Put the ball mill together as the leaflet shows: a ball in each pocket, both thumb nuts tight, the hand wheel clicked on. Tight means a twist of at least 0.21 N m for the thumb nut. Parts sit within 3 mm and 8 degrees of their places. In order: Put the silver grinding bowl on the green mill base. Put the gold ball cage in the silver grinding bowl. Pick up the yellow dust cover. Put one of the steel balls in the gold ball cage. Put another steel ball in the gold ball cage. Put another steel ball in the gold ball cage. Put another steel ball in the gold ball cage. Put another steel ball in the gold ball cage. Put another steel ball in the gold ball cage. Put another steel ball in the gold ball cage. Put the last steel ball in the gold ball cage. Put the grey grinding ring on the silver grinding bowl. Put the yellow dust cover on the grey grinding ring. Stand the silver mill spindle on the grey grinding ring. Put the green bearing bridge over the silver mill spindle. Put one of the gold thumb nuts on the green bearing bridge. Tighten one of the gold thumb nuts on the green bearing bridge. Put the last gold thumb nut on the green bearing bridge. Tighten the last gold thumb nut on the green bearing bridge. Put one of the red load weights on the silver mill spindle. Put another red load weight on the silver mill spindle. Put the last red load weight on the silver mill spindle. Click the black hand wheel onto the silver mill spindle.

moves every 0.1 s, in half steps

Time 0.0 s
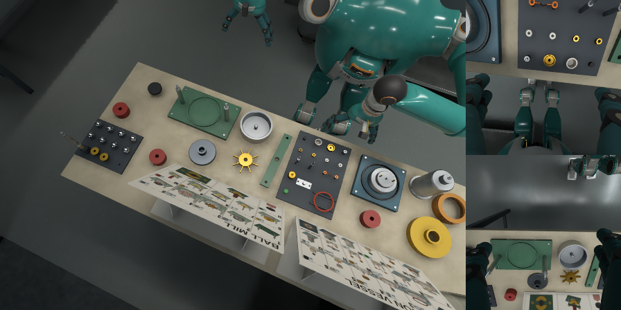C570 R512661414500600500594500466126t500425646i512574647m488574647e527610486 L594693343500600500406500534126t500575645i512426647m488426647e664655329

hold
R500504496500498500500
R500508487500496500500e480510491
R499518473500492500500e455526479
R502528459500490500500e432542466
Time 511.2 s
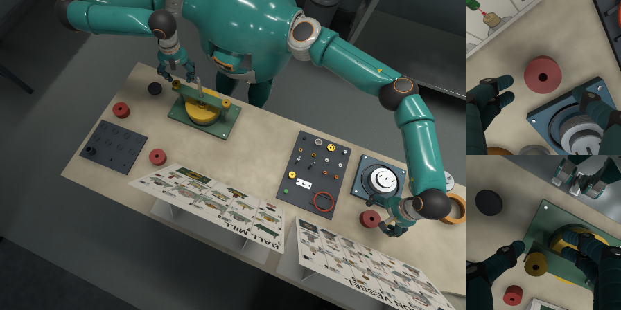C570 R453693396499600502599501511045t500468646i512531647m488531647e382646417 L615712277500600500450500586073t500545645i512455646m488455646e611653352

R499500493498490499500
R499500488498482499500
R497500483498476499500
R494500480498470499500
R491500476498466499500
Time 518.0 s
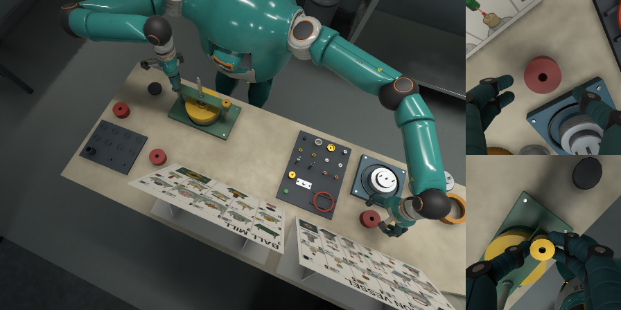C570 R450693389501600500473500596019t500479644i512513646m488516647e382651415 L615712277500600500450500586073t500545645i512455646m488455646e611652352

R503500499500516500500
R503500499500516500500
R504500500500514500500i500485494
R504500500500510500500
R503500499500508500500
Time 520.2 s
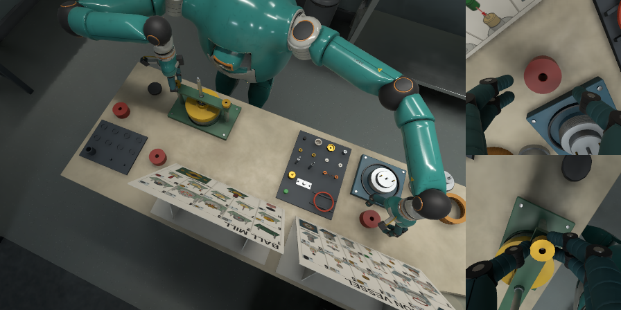C570 R449693390500600500493500600018t500479644i512512646m488516647e382650416 L615712277500600500450500586073t500545645i512455646m488455646e611652352

R503500499500506500500
R503500499500506500500
R502500501500506500500
R502500501500506500500
R503500499500506500500
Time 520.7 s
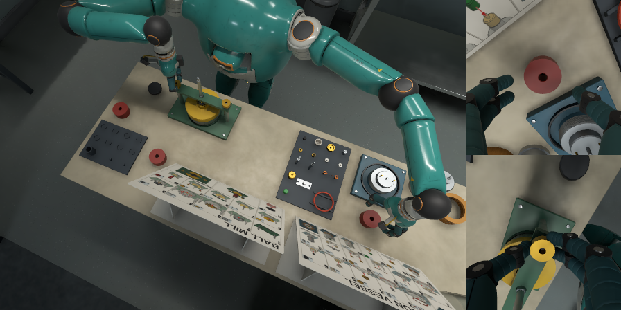C570 R449693390500600500497500600018t500479644i512512646m488516647e382650416 L615712277500600500450500586073t500545645i512455646m488455646e611652352

hold
hold
R504500500500504500500
hold
R504500502500504500500
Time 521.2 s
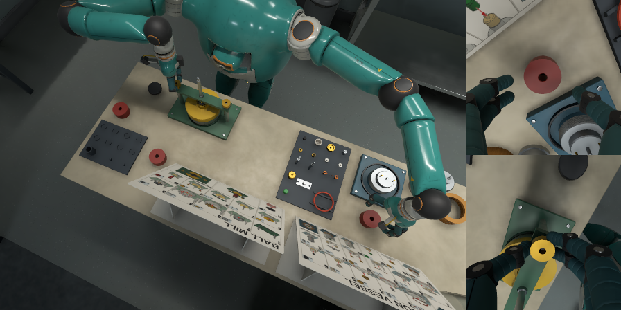C570 R449693390500600501499499600018t500479644i512512646m488516647e382649415 L615712277500600500450500586073t500545645i512455646m488455646e611652352

R500500500500500500500
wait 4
Rt500512496i500493498m500487495
Rt500501500i500499500m500499500
Rt500499500i500501500m500501500
Rt500498500i500503500m500502500
Rt500497500i500504500m500503500
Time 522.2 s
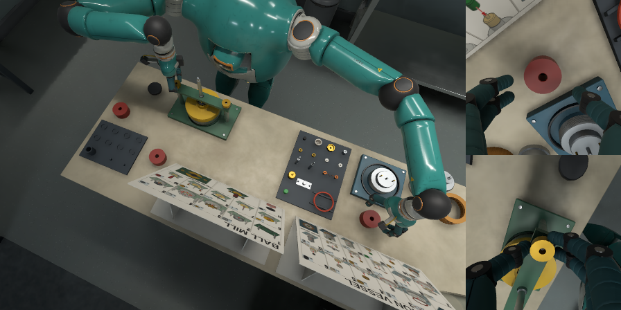C570 R449693390500600501499499600021t500477645i512513646m488518647e382649416 L615712277500600500450500586073t500545645i512455646m488455646e611652352

Rt500493500i500511500m500510500
Rt500489500i500517500m500514499
Rt500493500m500510499
Rt500499500i500508500m500505499
Ri500502500m500501500
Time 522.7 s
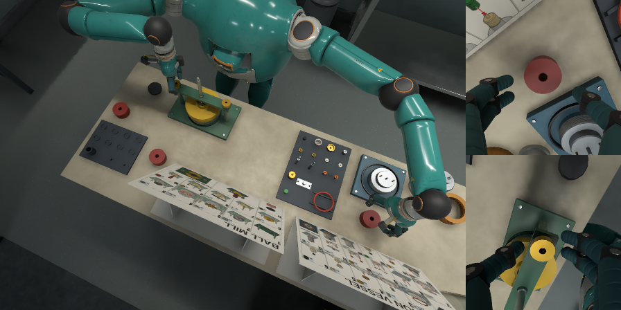C570 R449693390500600501499499600046t500467645i512530646m488530646e382649416 L615712277500600500450500586073t500545645i512455646m488455646e611652352

hold
hold
hold
R500492500m500499500
R500480500
R500468500
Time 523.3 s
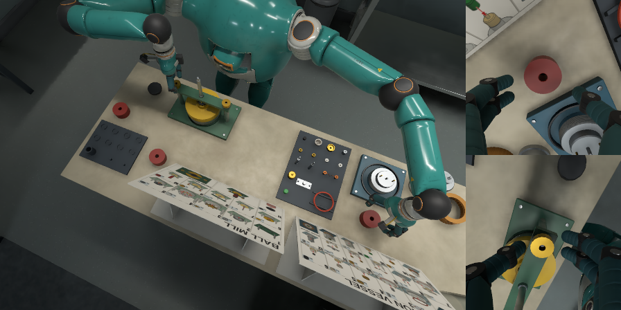C570 R449690390500600501499499600044t500469645i512530646m488530646e382648416 L615712277500600500450500586073t500545645i512455646m488455646e611652352

R499458497t500497500i500502500m500503500
R492452485500508500500e503460512 Le500502500
R481454469498516499500t500495500i500504500m500505500e501458518
R471472449498524499500t500493500i500507500m500507500e499480511
R462492434500530500500t500496500i500505500m500504500
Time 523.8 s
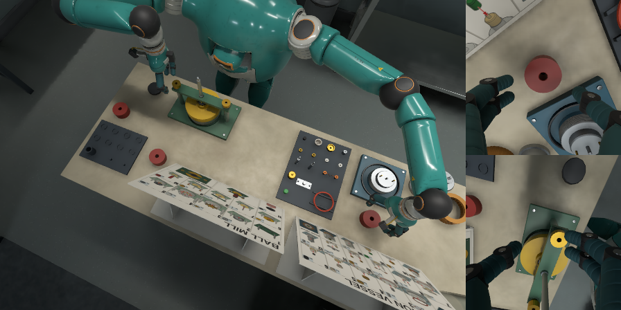C570 R445680381500600500513500599055t500463645i512535646m488536646e383641418 L615712277500600500449500586073t500545645i512455646m488455646e611652352

R458510425502534501500t500491500i500509500m500509500
R457512421500536500500t500496500i500504500m500504500
R462522421498538499500t500493500i500507500m500507500
R472528418497538501500 L500500500
R480532416499536502500 L499504497
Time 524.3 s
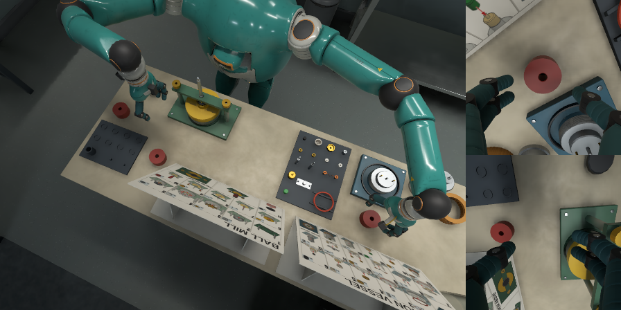C570 R435685360501600501545499589071t500455645i512544646m488544646e385645413 L615712277500600500450500586073t500545645i512455646m488455646e611652352

R484534415499536502500 L496510494
R485534418497536501500 L494514493
R483534422497534501500 L495516496
R485536427497530501500 L496520498
R491540434498526499500 L498524499
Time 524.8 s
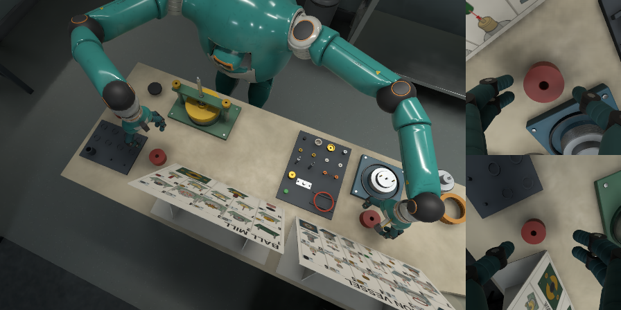C570 R431695339501600500570499571073t500454645i512544646m488544646e393650402 L614716276500600500450500586073t500545645i512455646m488455646e610654351

R499544451498518499500 L498524499
R504548467497512501500 L498522499
R505548480499506502500 L499520502
R502544490 L501518503
R502538496 L500516500
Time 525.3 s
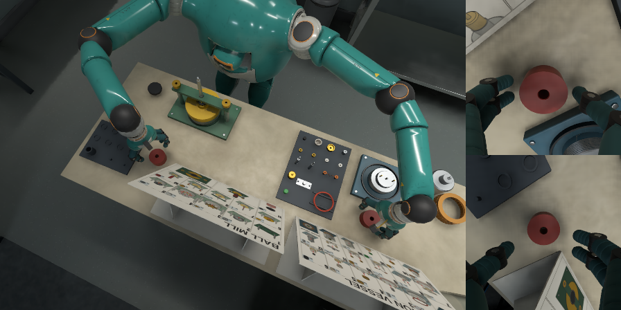C570 R431707332500600501576500565073t500454645i512544646m488544646e397656397 L614722276500600500450500586073t500545645i512455646m488455646e610656351

R501530498498500499500 L500512500
R500522500 L500510500
R499514502 L500508500
R499506502
R500502500
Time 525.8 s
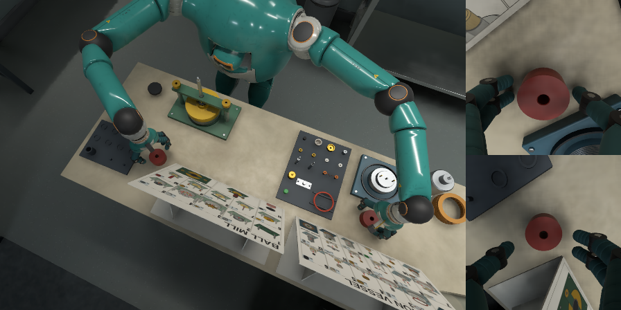C570 R431711333501600500576500565073t500454645i512544646m488544646e396658398 L614724276500600500450500586073t500545645i512455646m488455646e610657350

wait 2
Lt500495500i500505500m500505500
hold
Lt500495500i500505500m500505500
Lt500495500i500505500m500505500
Lt500495500i500505500m500505500
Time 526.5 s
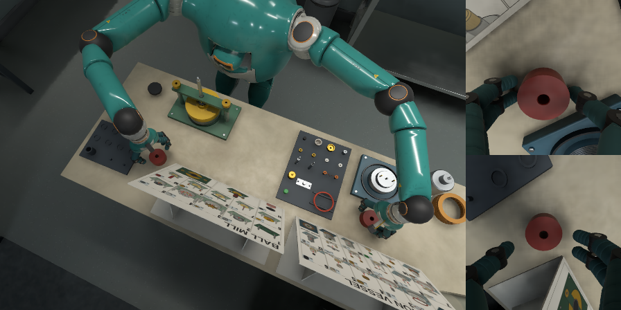C570 R431711332501600500576500565073t500454645i512544646m488544646e396658398 L614724276500600500450500586061t500539645i512461646m488461646e610657350

Lt500495500i500505500m500505500
Lt500495500i500505500m500505500
Lt500495500i500505500m500505500
Lt500501500i500505500m500505500
Li500501500m500499500
Lt500490498i500506499m500506499
Lt500479495i500512497m500513497
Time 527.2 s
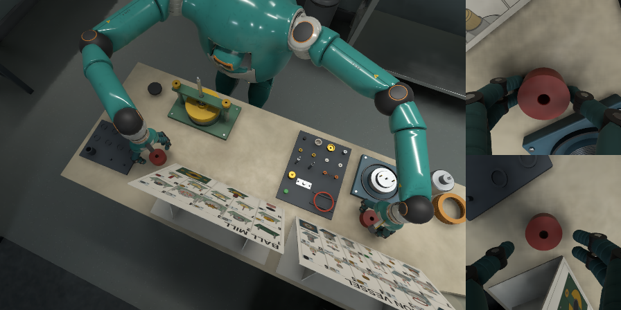C570 R431711332501600500576500565073t500454645i512544646m488544646e396658398 L614724276500600500450500586051t500535645i512467646m488467646e610657350

Lt500472492i500519496m500519496
Lm500519496
Li500520495m500520495
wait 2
L502492501
L502484501
L500474500
L497466501
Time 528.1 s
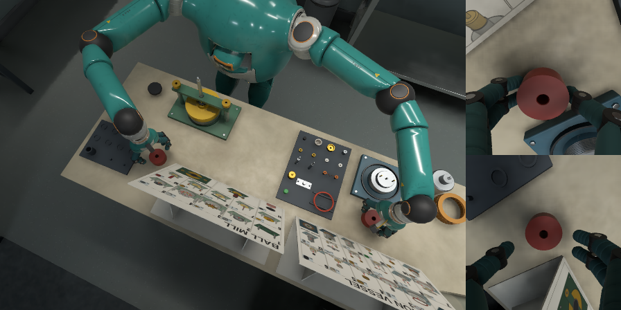C570 R432711332501600500576500565073t500454645i512544646m488544646e396658398 L614722276500600500450500586049t500533645i512468646m488467646e611656351

L497456501
L497448501
L499442502
L495436506
L483432512500504500500
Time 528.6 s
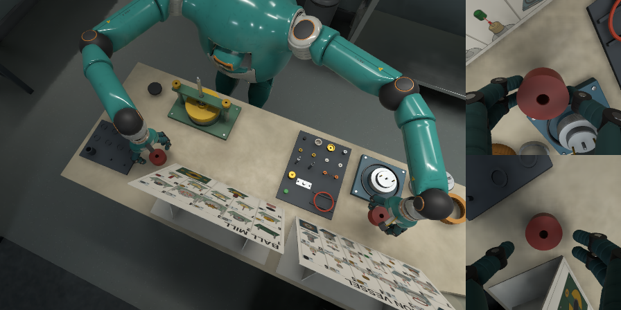C570 R431711332501600500576500565073t500454645i512544646m488544646e396658398 L613707277500600500450500586049t500533645i512468646m488467646e611651352

L471434520500506500500
L457440531500508500500
L447448539500510500500
L440454543500510500500
L439458542502512501500
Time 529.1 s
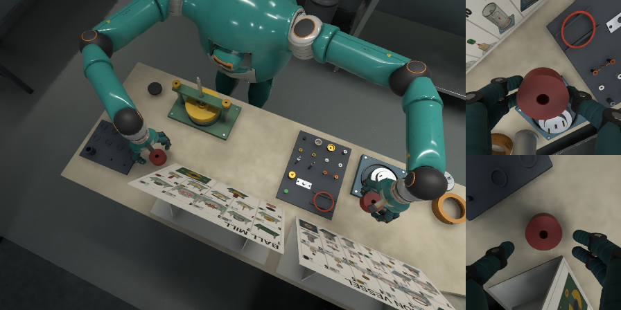C570 R431711332501600500576500565073t500454645i512544646m488544646e396658398 L600693286500600499457501590049t500533645i512468646m488467646e616645358

L437458541502512501500
L435458545502512501500
L440458545500512500500
L440460545500512500500
L437458546502510501500
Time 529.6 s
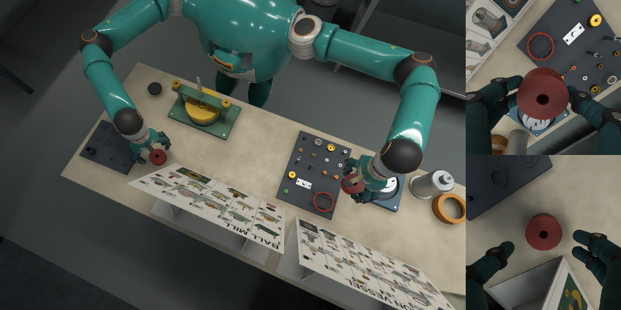C570 R431711332501600500576500565073t500454645i512544646m488544646e396658398 L585684297501600499467501594049t500533645i512468646m488467646e618642362

L434458547502510501500
L434460547501512503500
L434462547501512503500
L433466548502512501500
L433470550500514500500
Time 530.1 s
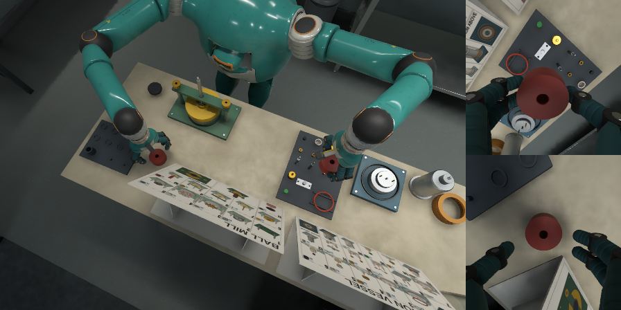C570 R431711332501600500576500565073t500454645i512544646m488544646e396658398 L567674310500600500477500597049t500533645i512468646m488467646e616640361

L433476555500514500500
L433480555500512500500e484490488
Re500492500 L433484555502512501500
L433486555502514501500
L433486555502514501500
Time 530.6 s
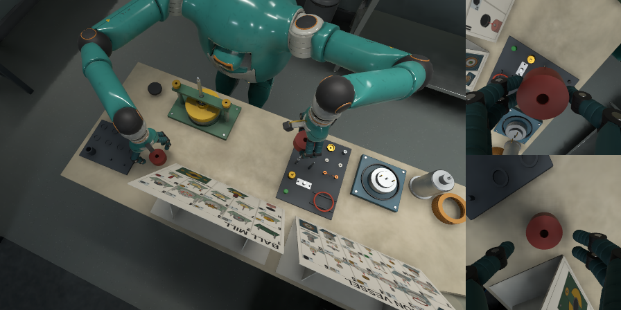C570 R431711332500600500576500565073t500454645i512544646m488544646e396657398 L547669326500600500491500600049t500533645i512468646m488467646e611638357

L434490556502514501500
L433486555500514500500
L435486554500512500500
L433488555502512501500
L433488555502514501500
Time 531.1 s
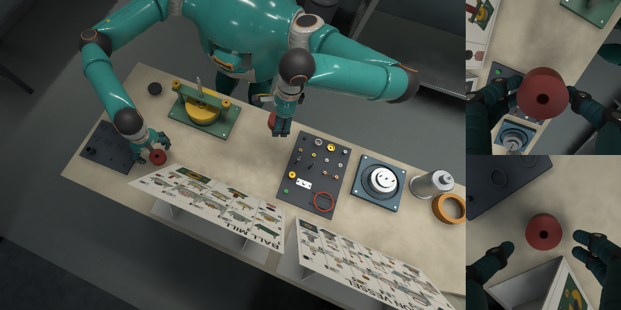C570 R431711332501600500576500565073t500454645i512544646m488544646e396657398 L529667341500600500503500600049t500533645i512468646m488467646e600636348

L434490553500514500500
L434488553499514502500e441482475
L436488556501512503500e439478480
L440486558502512501500e436478481
L440488554500512500500e432480484
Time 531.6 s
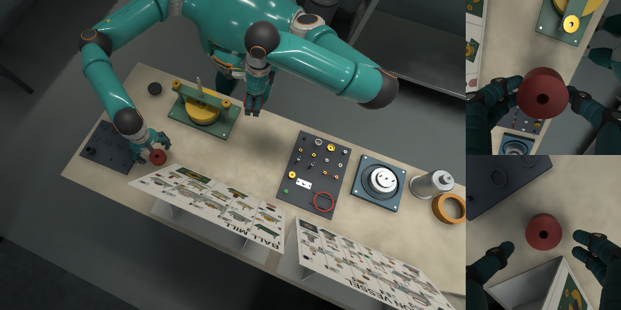C570 R431711332501600500576500565073t500454645i512544646m488544646e396657398 L514665354500600500514500599049t500533645i512468646m488467646e583631341

L441490550500512500500e431482488
R499508502 L447494544500510500500e434486489
R500504500 L448490540502510501500e439482494
R501514503 L450494536502508501500e442484497
R500522504 L452496533e445488501
